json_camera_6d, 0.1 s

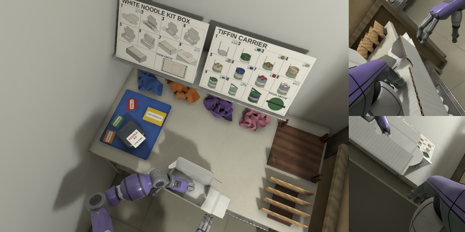R 151 576 1495, 35 -35 87, 30 -84 -46, 96, tips 15 -13 123, 21 107 124, 3 107 124, -12 108 121. L 36 372 1490, 10 18 98, -94 -30 16, 96, tips 12 10 123, 19 -100 126, 4 -104 126, -13 -104 122. Base. Camera 2332, -1 -39 -92
{"right": {"position": [0.151, 0.576, 1.495], "rotation": [-0.888, -0.419, 0.186, 0.300, -0.838, -0.456], "gripper": 0.096, "thumb": [0.015, -0.013, 0.123], "index": [0.021, 0.107, 0.124], "middle": [0.003, 0.107, 0.124], "ring": [-0.012, 0.108, 0.121]}, "left": {"position": [0.036, 0.372, 1.490], "rotation": [-0.324, 0.936, -0.138, -0.940, -0.303, 0.157], "gripper": 0.096, "thumb": [0.012, 0.010, 0.123], "index": [0.019, -0.100, 0.126], "middle": [0.004, -0.104, 0.126], "ring": [-0.013, -0.104, 0.122]}, "base": [0.000, 0.000, 0.000]}

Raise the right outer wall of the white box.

{"right": {"position": [0.163, 0.554, 1.507], "rotation": [-0.889, -0.420, 0.184, 0.303, -0.839, -0.453], "gripper": 0.096, "thumb": [0.015, -0.014, 0.123], "index": [0.021, 0.107, 0.124], "middle": [0.004, 0.107, 0.124], "ring": [-0.012, 0.108, 0.121]}, "left": {"position": [0.034, 0.379, 1.504], "rotation": [-0.334, 0.931, -0.150, -0.938, -0.313, 0.146], "gripper": 0.096, "thumb": [0.015, 0.008, 0.124], "index": [0.021, -0.102, 0.126], "middle": [0.004, -0.104, 0.126], "ring": [-0.013, -0.105, 0.122]}, "base": [0.000, 0.000, 0.000]}
